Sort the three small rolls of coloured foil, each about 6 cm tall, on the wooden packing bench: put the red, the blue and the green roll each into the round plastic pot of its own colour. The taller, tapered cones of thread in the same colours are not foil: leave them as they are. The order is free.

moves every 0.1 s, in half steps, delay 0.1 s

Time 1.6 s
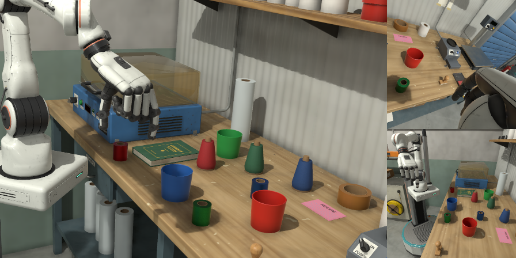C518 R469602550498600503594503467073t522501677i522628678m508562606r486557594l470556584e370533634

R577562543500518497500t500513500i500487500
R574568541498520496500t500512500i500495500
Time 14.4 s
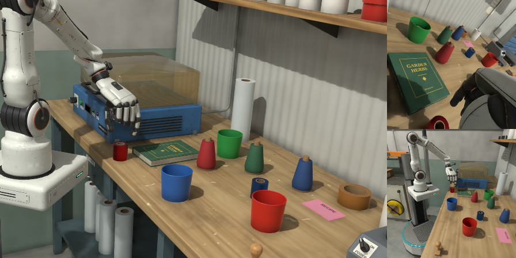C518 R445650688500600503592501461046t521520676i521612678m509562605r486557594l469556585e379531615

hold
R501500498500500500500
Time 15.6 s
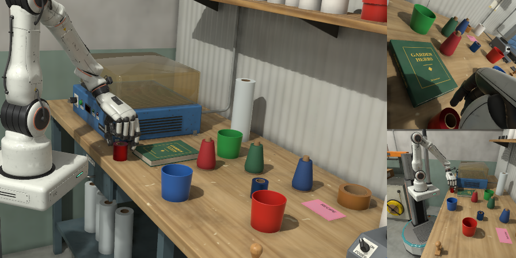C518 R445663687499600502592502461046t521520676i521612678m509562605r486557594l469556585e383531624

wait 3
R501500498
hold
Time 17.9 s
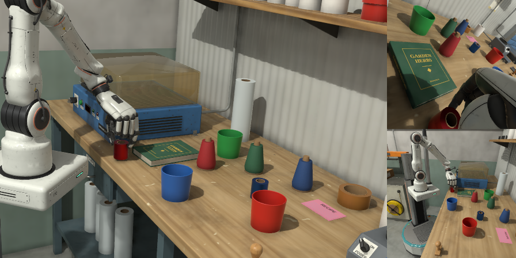C518 R445661687499600502592502461027t521532676i521599678m509561600r486557589l470557580e382531621

R548452454t502526494m500500496r500501496l500501497
R548462458500502500500m500500496r500501496l500501497
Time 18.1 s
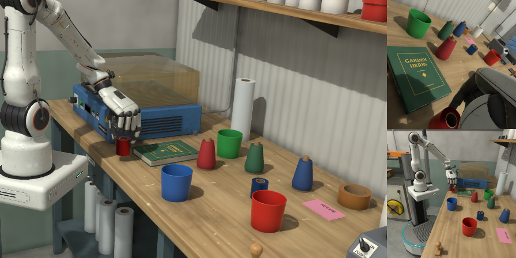C518 R449655683499600503592502460027t521532676i521599678m509561596r486557586l470557578e380531617

R533478472
R514490488m500501497r500501497l500501497
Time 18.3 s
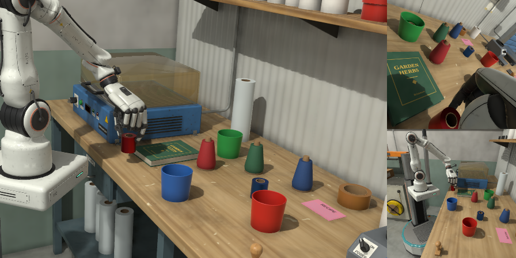C518 R454651679498600503591503460027t521532676i521599678m509561594r486558584l470558576e377532613

R502498497
Rm500502498r500502498l500501498
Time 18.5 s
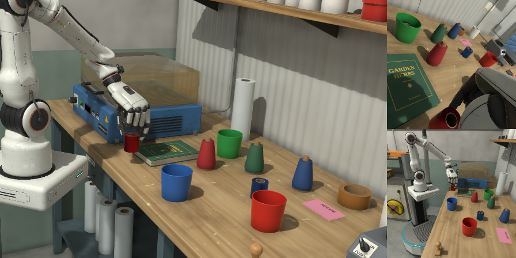C518 R456650677498600503591503459028t521532676i521599678m509561592r486558582l470559574e377532612

hold
Rm500501498r499502498
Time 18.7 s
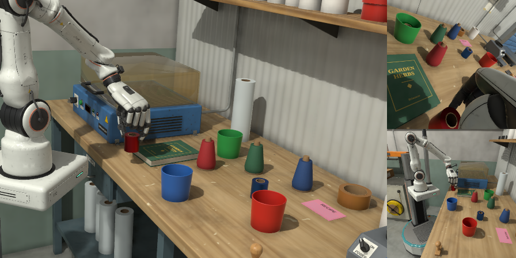C518 R456650678499600503591502459028t521532676i521599678m509563591r486559581l469559573e377532613

R503496492
R522488476500502500500
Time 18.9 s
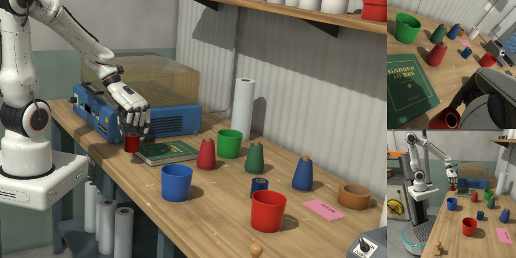C518 R456650677499600503591502459029t521532676i521599678m509563590r486560580l469560573e377532613

R543478457
R559472442501502498500
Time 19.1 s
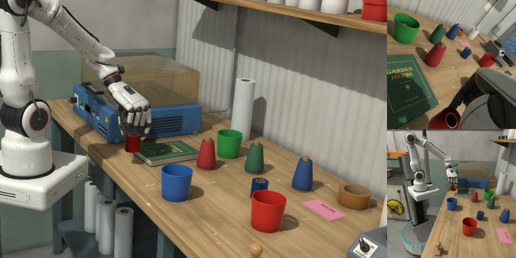C518 R458649675499600502591502459029t521532676i521599678m509564589r486561579l469560572e376532612

R571468433500504497500
R577466427
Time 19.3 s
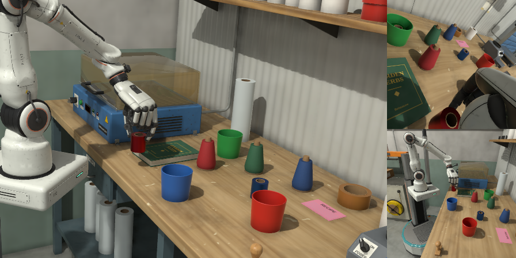C518 R465647670498600503591503458029t521532676i521599678m509564589r486561579l469560572e374532611

R579468429500504497500
R579472429
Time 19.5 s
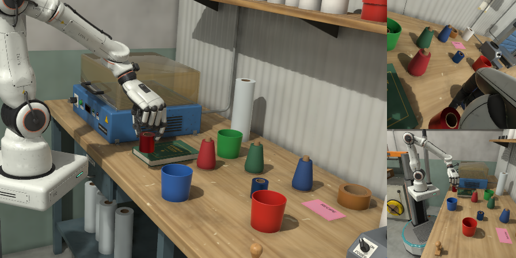C518 R473643662498600503590503458029t521532676i521599678m509564589r486561579l469560572e372532611

R580476430498504496500
R579478429497504498500
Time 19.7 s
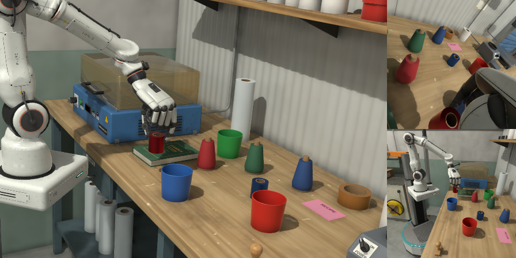C518 R482640654498600504590504457029t521532676i521599678m509564589r486561579l469560572e372532614

R580478427498504496500
R580478424498504496500
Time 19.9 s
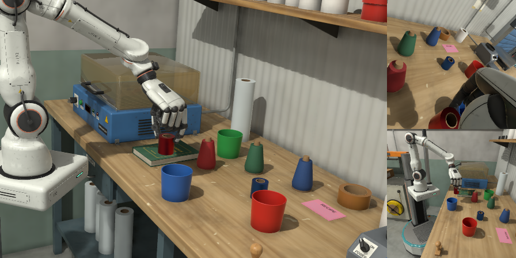C518 R493638645497600503589504455029t521532676i521599678m509564589r486561579l469560572e377531618

R577478425498504496500
R578482426498504496500
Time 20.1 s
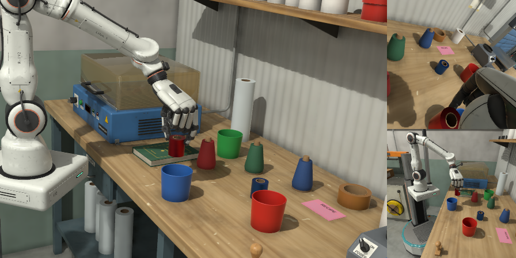C518 R499636639498600503589504454029t521532676i521599678m509564589r486561579l469560572e379531619

R581484425
R582486428498504496500
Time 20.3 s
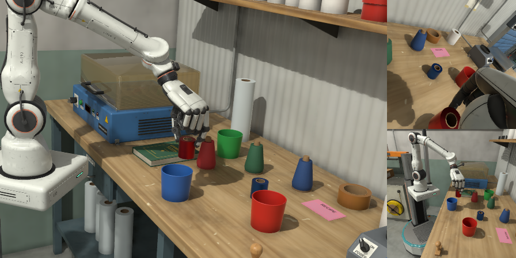C518 R508635631498600503588503453029t521532676i521599678m509564589r486561579l469560572e384531620

R582486428
R582486428498504496500
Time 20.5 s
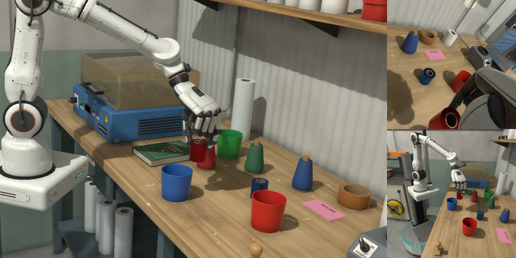C518 R517633623498600503588503452029t521532676i521599678m509564589r486561579l469560572e391532621

R582486428
R583490427498504496500
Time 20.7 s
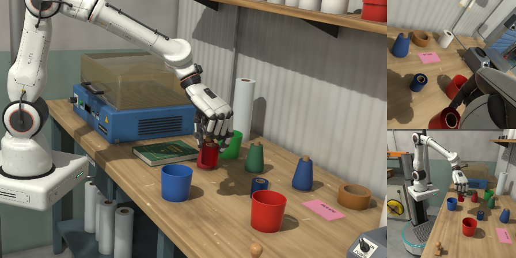C518 R526632615498600503587503452029t521532676i521599678m509564589r486561579l469560572e399533620

R582496424
R581498425500504497500
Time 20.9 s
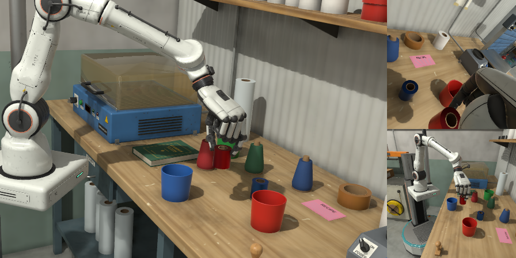C518 R535631608498600503587503451029t521532676i521599678m509564589r486561579l469560572e407535619

R580498427
R581502425498504496500
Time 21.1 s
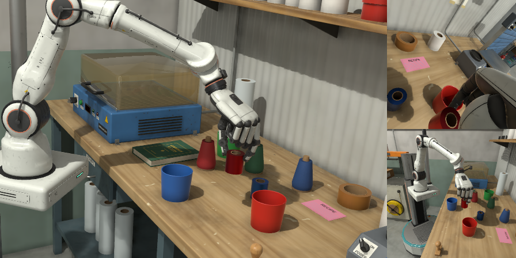C518 R544632600498600503586504450029t521532676i521599678m509564589r486561579l469560572e415538617

R578508426
R569512436498502496500
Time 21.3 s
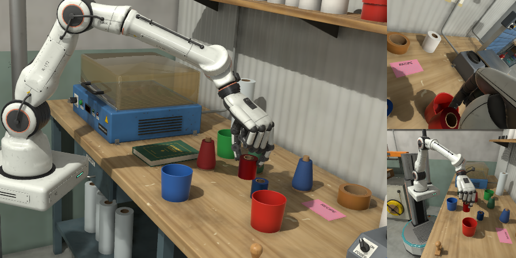C518 R553632591498600503586504449029t521532676i521599678m509564589r486561579l469560572e424542615

R556512447
R541510463499502494500
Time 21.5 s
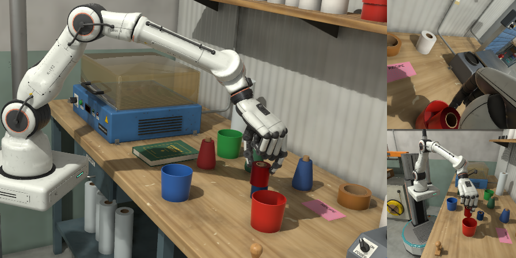C518 R561634584497600503585504448029t521532676i521599678m509564589r486561579l469560572e431547612

R528506478t501526494
R514500491500502497500
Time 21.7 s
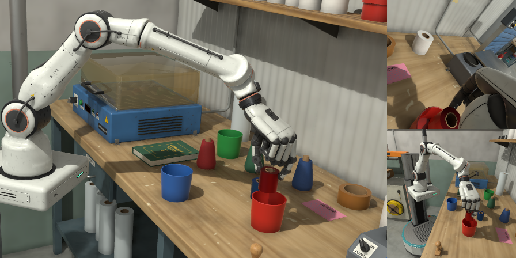C518 R565635580498600503585503448029t521532676i521599678m509564589r486561579l469560572e436551610

hold
hold
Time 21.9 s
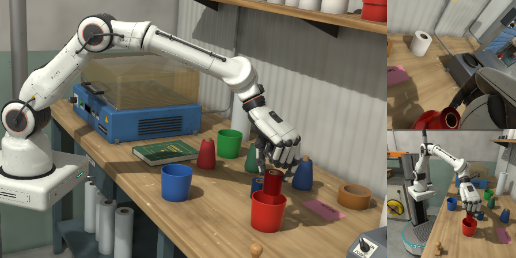C518 R567636579499600503585503447029t520532676i521599678m509564589r486561579l469560572e438552609

R497498500
R497498500498500499500
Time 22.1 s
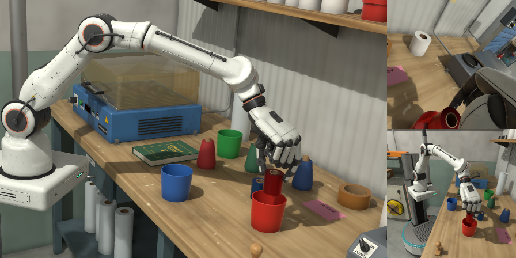C518 R568636579499600503585503447029t520532676i521599678m509564589r486561579l469560572e438552609

hold
R497508500
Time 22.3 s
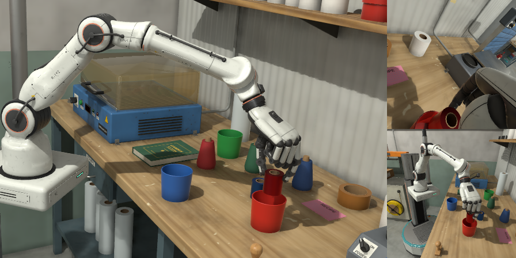C518 R567636579499600503585502447029t520532676i521599678m509564589r486561579l469560572e437552610

R495524504
R493544503
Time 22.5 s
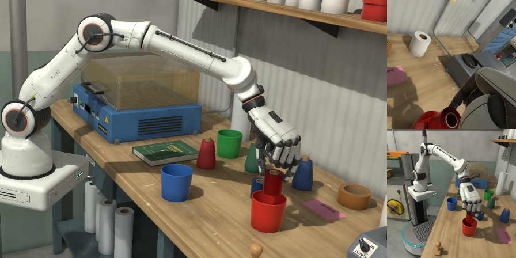C518 R567636579499600502585502447029t520532676i521599678m509564589r486561579l469560572e438552610

R494560501
R494558501
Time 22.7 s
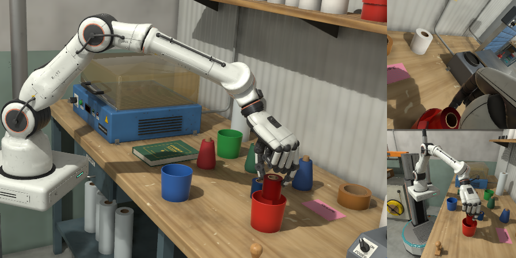C518 R567643579499600502585502447029t520532676i521599678m509564589r486561579l469560572e439553609

R496538502
R499516502
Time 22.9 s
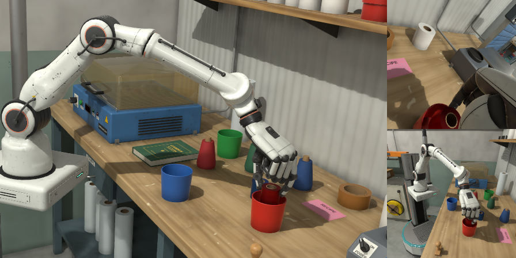C518 R567648579499600502585502447029t520532676i521599678m509564589r486561579l469560572e439553609

R499510502
R497506500
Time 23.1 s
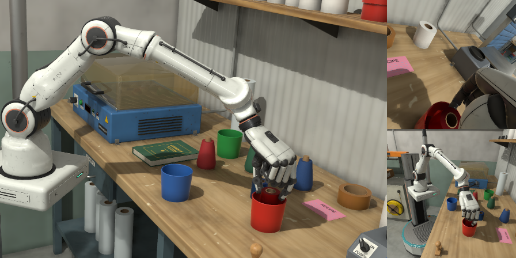C518 R567651579499600502585502447029t520532676i521599678m509564589r486561579l469560572e440554609

hold
hold
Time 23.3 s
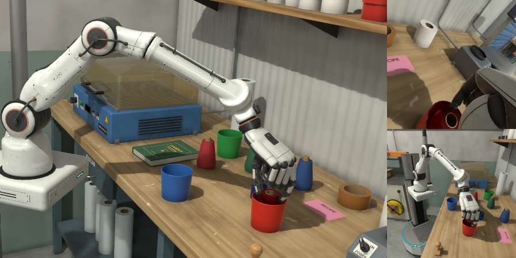C518 R567652580499600502585502447029t520532676i521599678m509564589r486561579l469560572e440554609

hold
hold
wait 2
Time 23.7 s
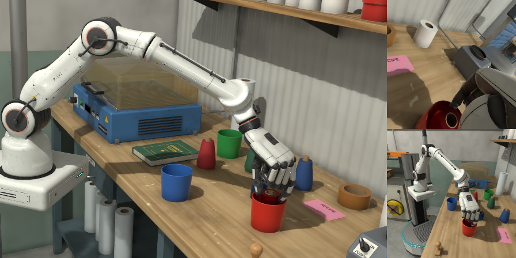C518 R567652580499600502585502447029t520532676i521599678m509564589r486561579l469560572e440554609

R497496500
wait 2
Rt502525494i504477494
Rt501512498i502489498
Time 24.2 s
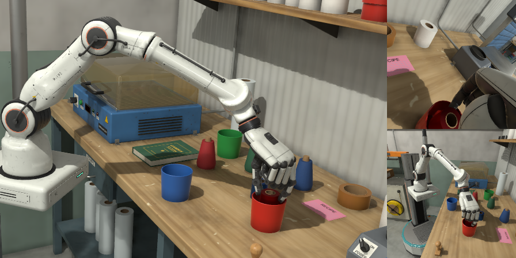C518 R567652580499600502585502447029t520532676i521599678m509564589r486561579l469560572e440554609

R498496499t500499500i499500500
Ri499501500
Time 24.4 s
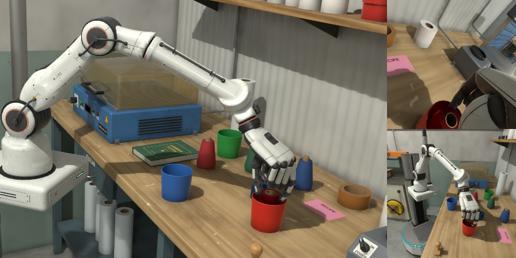C518 R567652580499600502585502447029t520531676i521599678m509564589r486561579l469560572e440554609

Rt500499500i500501500
Rt500499500i500502500
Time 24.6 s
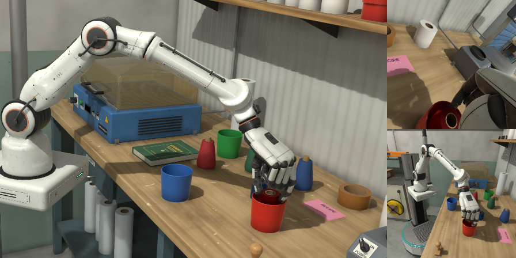C518 R567651580499600502585502447032t520529677i520601678m509564589r486561579l469560572e440554609

Rt500497500i500503500
Ri500504500m500499505r500499502l501498503
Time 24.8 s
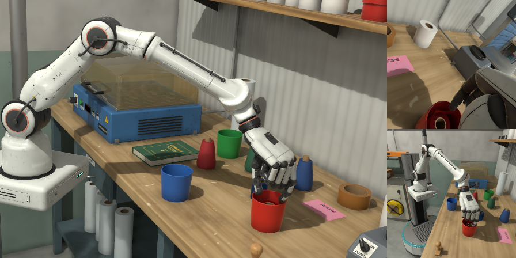C518 R567651580499600502585502447032t520529676i521602678m509564589r486561579l469560572e440554609

Rt501498500m500499508r500500505l501497504
Ri501503500m500499507
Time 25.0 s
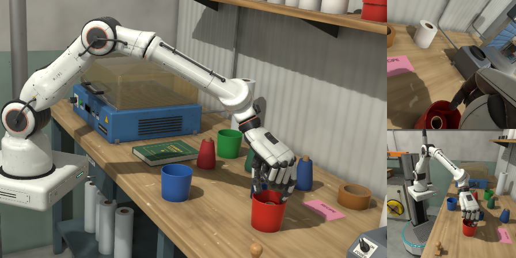C518 R567651580499600502585502447034t520527676i521603678m509563592r486560581l469558574e440554609

R497494500t501498500i500504500m500499505r500499503l500499504
R497478500t501492500i500511500m500499505r500499503l500499505
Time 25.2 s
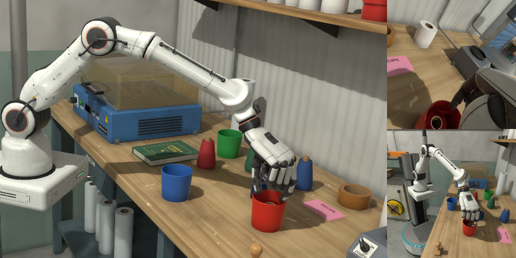C518 R567651580499600502585502447035t521527676i521605678m509562597r486560585l469557577e440554609

R498462506i500511500m500500506r500496506l501499505
R499464536500498500500t500495500i500505500m500500506l501499505
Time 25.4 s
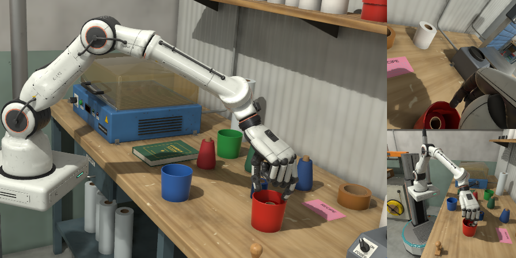C518 R567648580500600502585502447042t521523676i521611678m509561600r486559586l469556580e440554609

R498478570500496500500t500499500r500498505
R496492594500494500500i500498500l500500502
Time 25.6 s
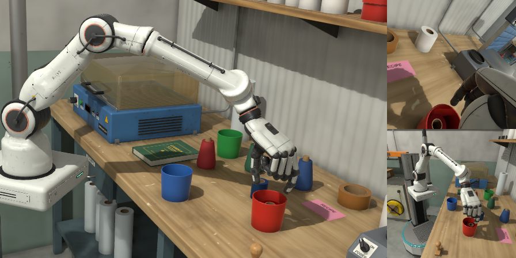C518 R567645585500600503585502448047t521520676i521614678m509562604r486556590l470555583e438552611

R495504603m500500501r500501502
R499512608502496501500r500501502l501500501
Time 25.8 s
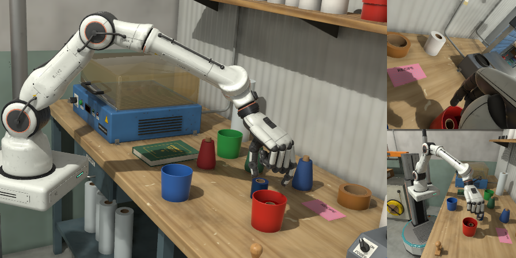C518 R567645596500600502586501450046t521520676i521613678m509561604r486556592l469555584e437551614

R500514609502494501500l501500501
R500512596500494500500
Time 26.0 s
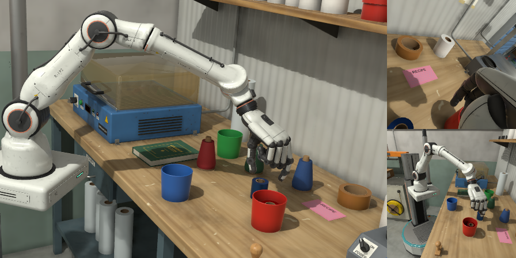C518 R567647611499600503587502451046t521520676i521613678m509561605r486557594l470555585e438551620

R499510580500496500500
R497508559
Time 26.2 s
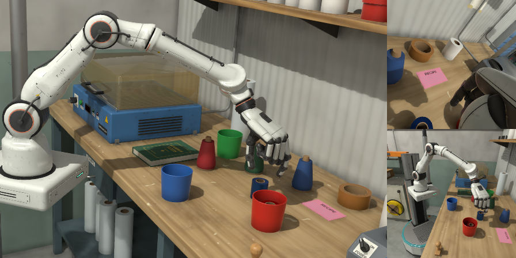C518 R567648618499600502588501452046t521520676i521613678m509561605r486557594l470555585e438551622

R496506539502498501500
R496502519
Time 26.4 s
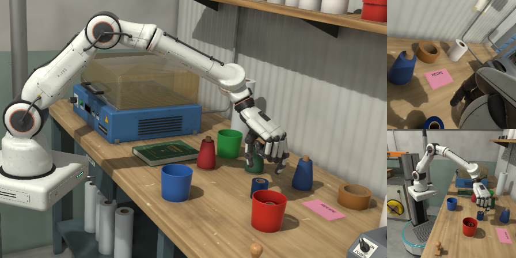C518 R567649624499600502588502453046t521520676i521612678m509561605r486557594l470555585e438552625

hold
hold
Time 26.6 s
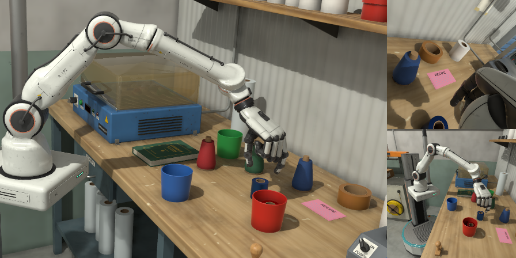C518 R567649626499600502588502453046t521520676i521613678m509561605r486557594l470555585e439552626

hold
R497520498
R494542498
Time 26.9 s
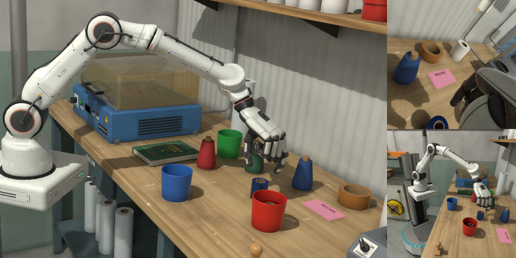C518 R567649626499600502588502453046t521520676i521613678m509561605r486557594l470555585e439552626

R495552496
R497546498
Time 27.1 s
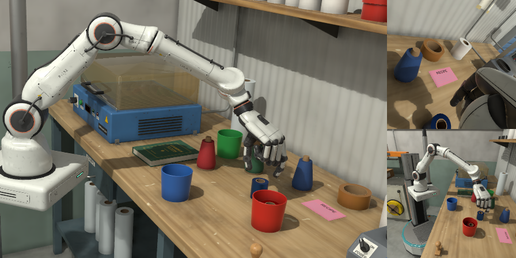C518 R566654626498600503588503453046t521520676i521613678m509561605r486557594l470555585e440553626

R497536498
R498522499
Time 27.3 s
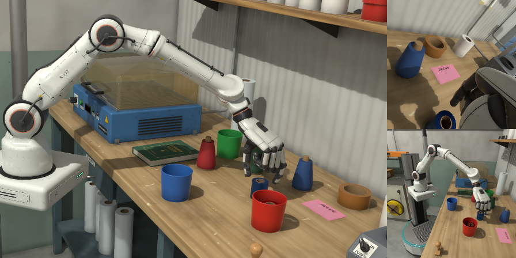C518 R566659626498600503588503453046t521520676i521612678m509561605r486557594l470555585e441555626

R498510499
hold
